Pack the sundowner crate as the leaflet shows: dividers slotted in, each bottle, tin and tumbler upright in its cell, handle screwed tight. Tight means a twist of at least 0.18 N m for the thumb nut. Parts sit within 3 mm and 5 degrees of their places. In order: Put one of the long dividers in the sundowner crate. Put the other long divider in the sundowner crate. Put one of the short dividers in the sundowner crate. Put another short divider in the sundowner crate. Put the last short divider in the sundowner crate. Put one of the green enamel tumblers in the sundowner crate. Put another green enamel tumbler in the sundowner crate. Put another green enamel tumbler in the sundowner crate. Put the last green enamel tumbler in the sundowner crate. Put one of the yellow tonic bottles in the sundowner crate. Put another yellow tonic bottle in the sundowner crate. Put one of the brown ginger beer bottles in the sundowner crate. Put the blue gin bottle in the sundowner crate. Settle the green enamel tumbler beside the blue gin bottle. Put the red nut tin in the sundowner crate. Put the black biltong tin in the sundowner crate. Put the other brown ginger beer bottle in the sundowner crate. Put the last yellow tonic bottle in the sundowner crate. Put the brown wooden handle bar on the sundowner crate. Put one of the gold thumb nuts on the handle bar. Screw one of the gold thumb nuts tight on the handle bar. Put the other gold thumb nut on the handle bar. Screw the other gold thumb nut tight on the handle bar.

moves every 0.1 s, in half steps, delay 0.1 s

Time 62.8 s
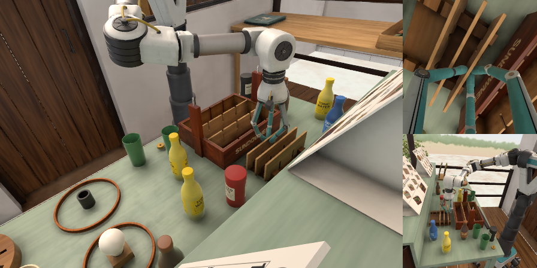C537 R544624403501600499434501575005t500489700i507505700m495504700e452538402

Rt500534483i462476475m538476474
Rt500533484m537477476
R499494503
R498492504
R498484504
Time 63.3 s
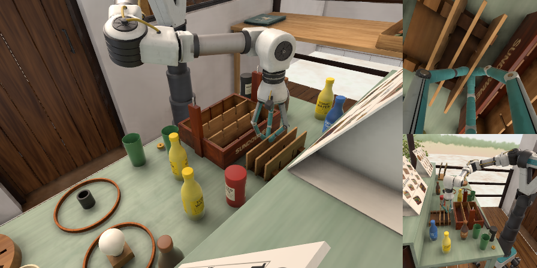C537 R544624403501600499434501575000t500492699i504505699m497505699e452538402

R498476504
R500468504
R500464504
R499452503
R498438501
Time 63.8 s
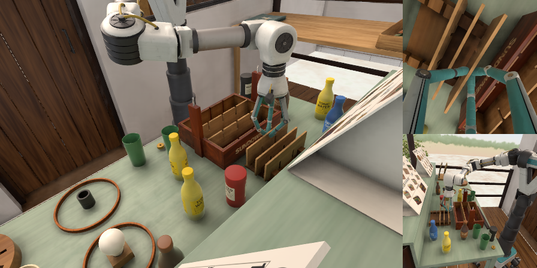C537 R544618403501600499434501575000t500492699i504505699m497505699e452536401

R498424501
R496414505
R493424511500508500500
R485448518503522501500
R481476526503536501500e483488496
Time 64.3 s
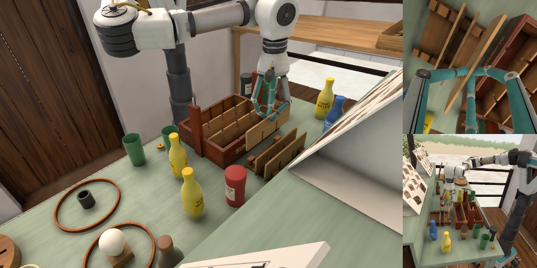C537 R543603404501600499436502576000t500492699i504505699m497505699e450531399

R477488531501542502500
R473494533500544500500
R471496537500544500500
R471498537500544500500
R472498534501544502500
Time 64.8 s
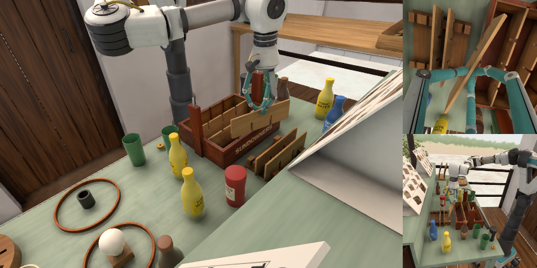C537 R538601410501600500463501593000t500492699i504505699m497505699e446529399

R472498534501546502500
R474496535501546502500
R474496535500544500500
R473498533500544500500
R472498531502544499500
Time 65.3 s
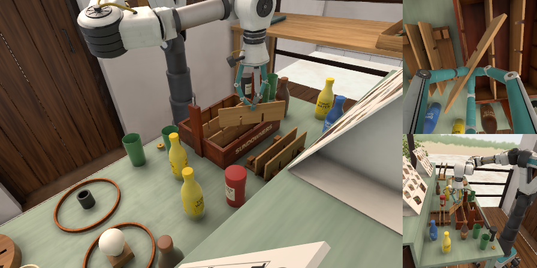C537 R532601417501600500497500600000t500492699i504505699m497505699e442530399

R473498533502544499500
R474498535500544500500
R474498535501544502500
R473498533501544502500
R473498533501544502500
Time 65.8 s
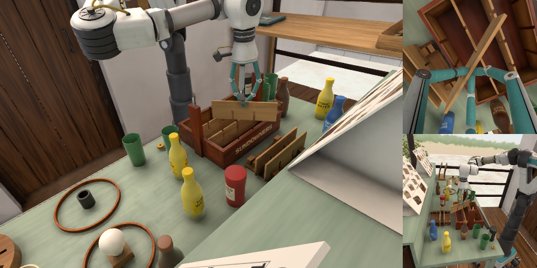C537 R527601423501600500530500595000t500492699i504505699m497505699e438531399

R473498533500544500500
R474498535500546500500
R474498535500546500500
R474498535500544500500
R475500532500540500500
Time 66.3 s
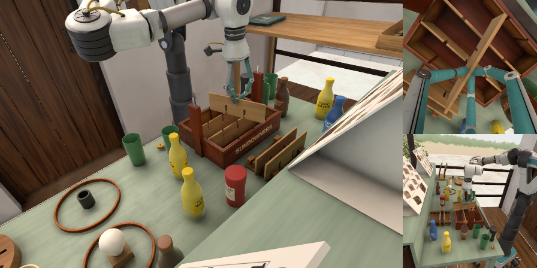C537 R521601430501600500561500579000t500492699i504505699m497505699e434531399

R479504527502530499500
R484506519502520499500
R491510512
R495506508
hold
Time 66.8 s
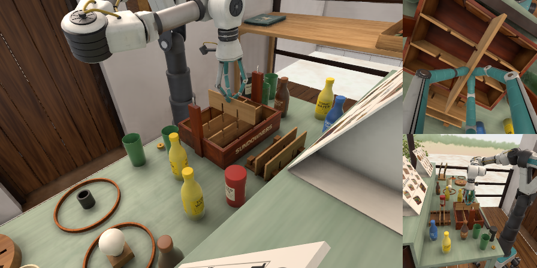C537 R517603434501600500574499567000t500492699i504505699m497505699e431532400

R498500504
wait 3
R498500501
R498504501501502502500
R497508499
R497508499501504502500
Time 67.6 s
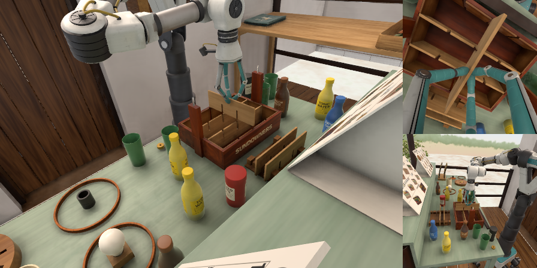C537 R517604434501600500574499567000t500492699i504505699m497505699e431532400

hold
hold
hold
R499500503
hold
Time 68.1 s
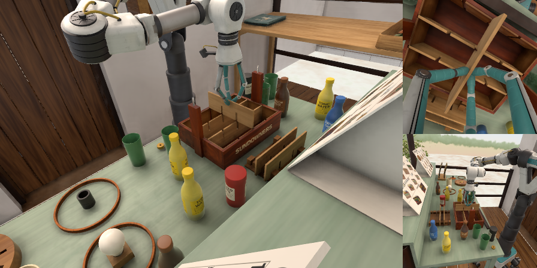C537 R516605433500600501576499565000t500492699i504505699m497505699e431533400

R499500506
hold
hold
R499498503
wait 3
R501498502500498500500
hold
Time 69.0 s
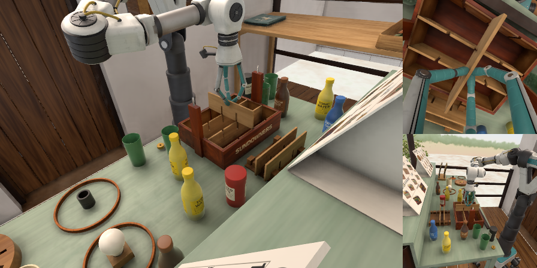C537 R516606433500600501576499565000t500492699i504505699m497505699e431533400

R499500503
R499502503
R498504504
R498504504
R499504506
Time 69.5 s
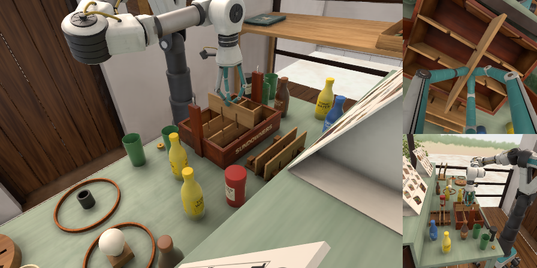C537 R516606433500600501575499566000t500492699i504505699m497505699e431533400

R500502504
R499502503
hold
hold
hold
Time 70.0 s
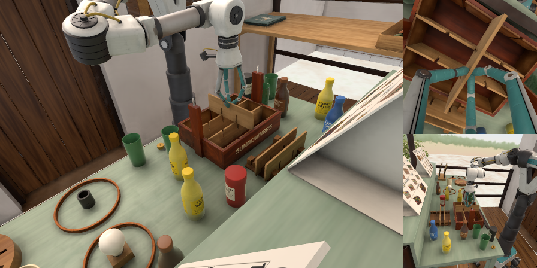C537 R516608433500600501575499566000t500492699i504505699m497505699e430533401

R501496502
hold
R501498502
R499500503
R499504503
R500504504
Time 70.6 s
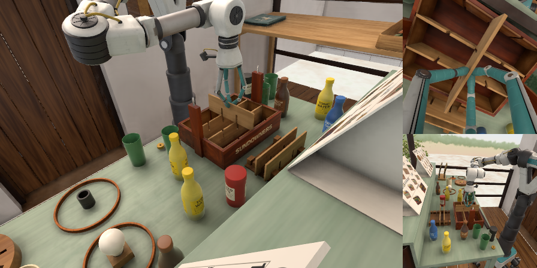C537 R516608433500600501575499566000t500492699i504505699m497505699e431533401

R500506504
R500504504
R499504503
hold
hold
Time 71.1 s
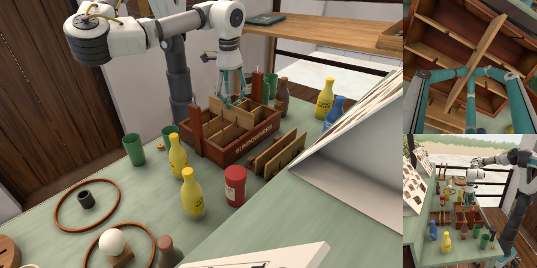C537 R517609433500600501575499566000t500492699i504505699m497505699e431534401

hold
R499500503
R499504503
R499508503
R499510503
R499512503
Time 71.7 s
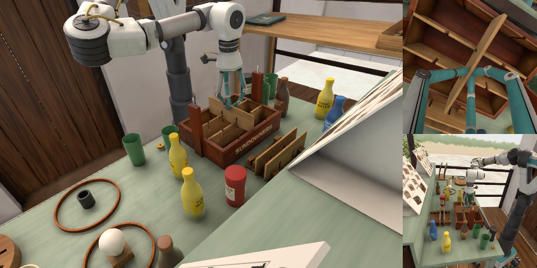C537 R517610433500600501575499566000t500492699i504505699m497505699e431535401

R498514501
R499512503
R499508503
hold
hold
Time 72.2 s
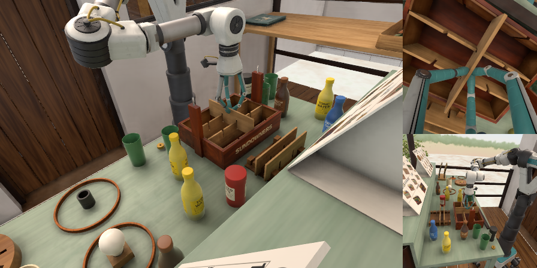C537 R517614433500600501575499566000t500492699i504505699m497505699e431536401

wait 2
R498498504
R498502504
R498504504
R499510503
R499512503
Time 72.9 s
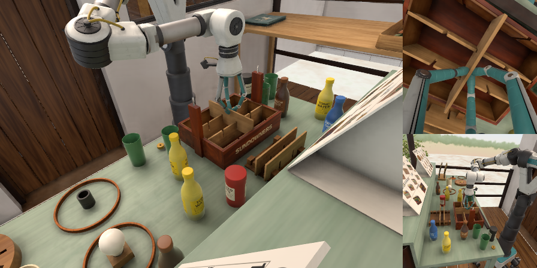C537 R516615433500600501575499566000t500492699i504505699m497505699e430536402

R499510503
R499506503e493492497
R499502503
hold
hold
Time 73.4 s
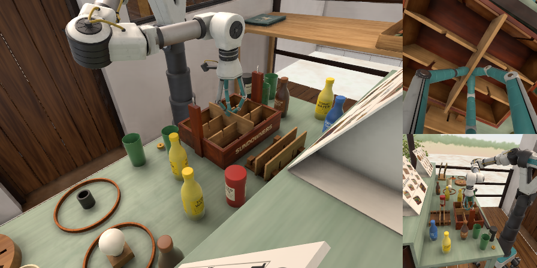C537 R516617433500600501575499566000t500492699i504505699m497505699e430536402

R498498501
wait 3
R499500503
R500504504
R500510504
R500514504
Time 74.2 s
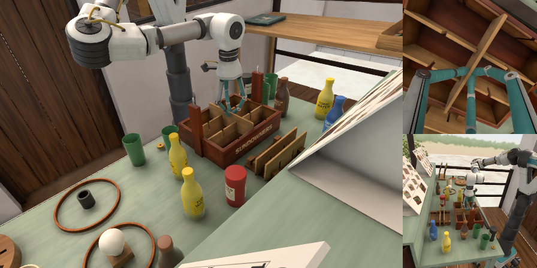C537 R516617433500600501575499566000t500492699i504505699m497505699e430536402

R502516503
R500516504
R500516504
R499514503
R499512503499500498500
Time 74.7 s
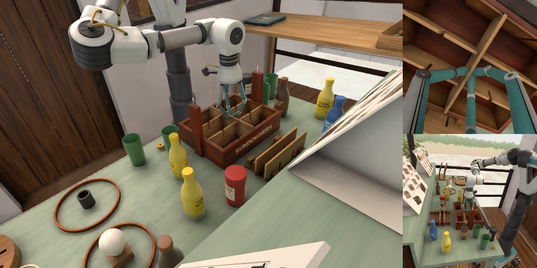C537 R517621433500600501575499566000t500492699i504505699m497505699e431538402

R499510503
hold
hold
hold
Rt500516493i480487490m519487490
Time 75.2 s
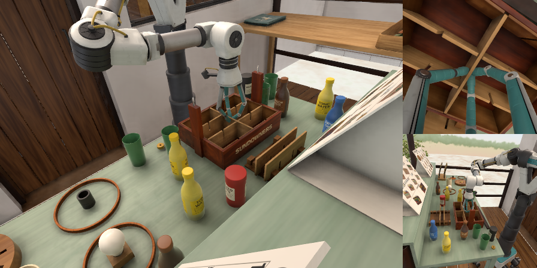C537 R517623433501600501575499566001t500492698i504505699m497505699e430539403

Rt500500501i500500501m500500501
Rt500499500i501500500m499500500
Rt500499500i501501500m499501500
Rt500499499i501500499m499500499
Rt500498499i501501499m498501499
Rt500492500i507503500m492503500
Rt500492500i508502500m491503500
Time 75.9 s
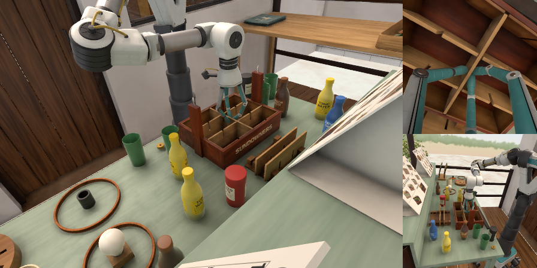C537 R517624433501600501575499566008t500488698i507507699m494507699e430539403

Rt500496501m493501501
Rt500501501
hold
Rt500501500
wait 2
R499484503
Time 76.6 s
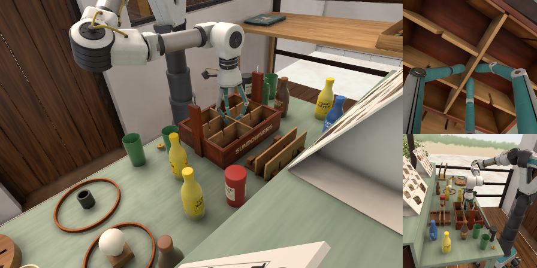C537 R517624433501600501575499566021t500483699i514509699m485509700e430539403

R498470501
R504452495500494500500
R515444486500488500500
R532446468498476501500
R545458451498466501500
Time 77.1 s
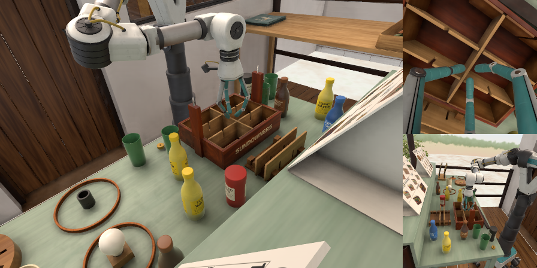C537 R518616431501600501572499569021t500483699i514509699m485509700e431536402

R549470446497458502500
R547478450498456501500
R538484463498454501500
R531490469498454501500
R525494475499454498500
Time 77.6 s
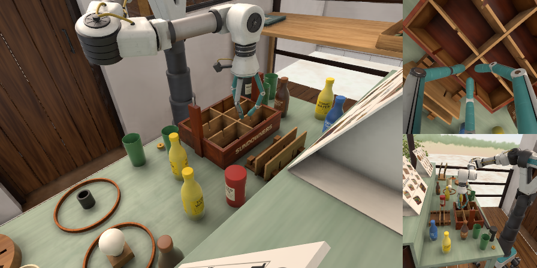C537 R528610421500600500546500589021t500483699i514509699m485509700e438534400

R523496476499456498500
R522498475499456498500
R523498476500456500500
R523498476500456500500
R523498476500456500500
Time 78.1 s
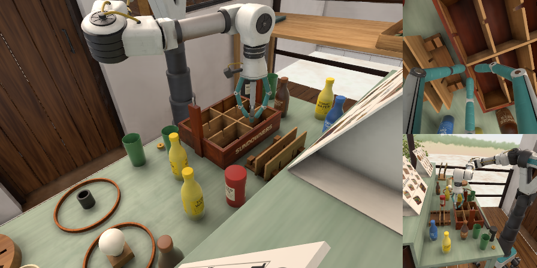C537 R533610415500600500514500599021t500483699i514509699m485509700e442534400

R523498476498456501500
R523496476497454499500
R523498476499454498500
R521498477499454498500
R521498477500456500500
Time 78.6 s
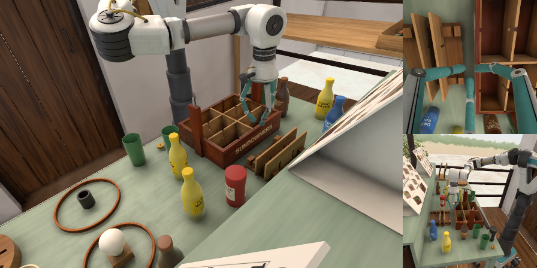C537 R539611409500600500479500598021t500483699i514509699m485509700e447533400

R523496476500456500500
R523498476500456500500
R523498476499456498500
R520502479499456498500
R520506479498458501500
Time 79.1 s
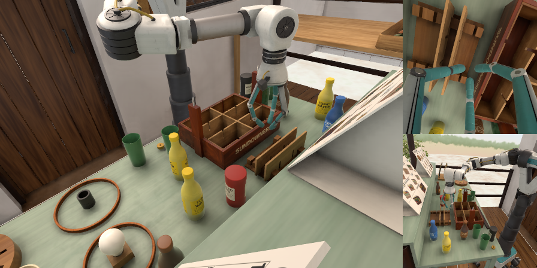C537 R544611404500600500448500585021t500483699i514509699m485509700e451533400

R522518475498468501500
R525530473500482500500
R522534475499492498500
R516530483e518506506
R509518492
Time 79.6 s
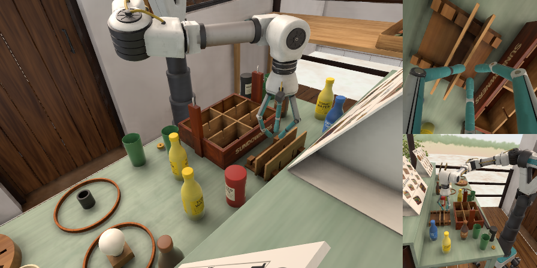C537 R549616398500600500433500574021t500483699i514509699m485509700e456534402

hold
hold
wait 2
R498502501
R497506499
R497512499500502500500
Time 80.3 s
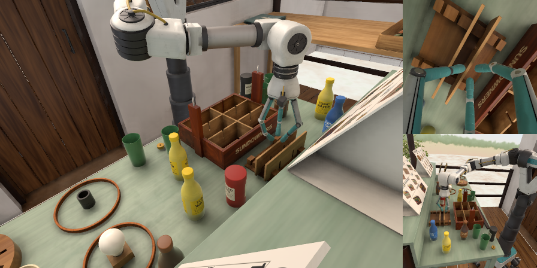C537 R550618397500600500433501574021t500483699i514509699m485509700e458534402

R497516499
R498518501
R498516501
R499512503
R499508503
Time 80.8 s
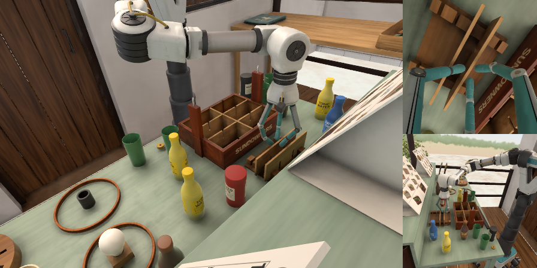C537 R549622396500600500433500575021t500483699i514509699m485509700e458536402

hold
hold
hold
Rt500505500i496497500m505497500
hold
Rt500505500m505497499
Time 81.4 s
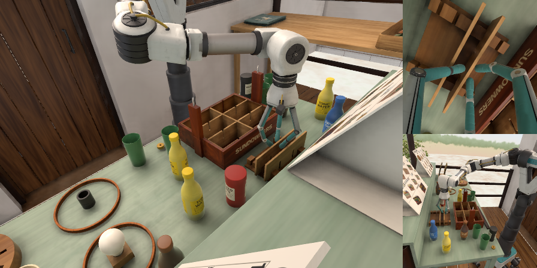C537 R549624396500600500433500575019t500484699i514508699m486508700e458536403

Rt500505500i496498500m505497499
Rt500505500i496498500m505497500
Rt500499500
Ri501500500m504496500
Rt500503499i499499500m502498499
